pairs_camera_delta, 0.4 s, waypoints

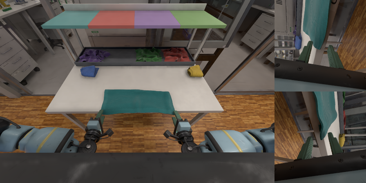R 218 141 568, 1 -52 86, -1 -86 -52, 40. L -207 137 575, 0 -52 86, -1 86 52, 40. Base. Head 0 52. Camera 1336, 0 -62 -78

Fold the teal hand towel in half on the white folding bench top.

R: position x=-2 y=-16 z=+6 rotation rx=+0.2 ry=-0.3 rz=+0.0 | L: position x=+1 y=-6 z=+12 rotation rx=-0.1 ry=+0.0 rz=+0.0 | base forward=+0 left=+0 turn_left=+0.0 | head pan=+0.0 tilt=-0.1
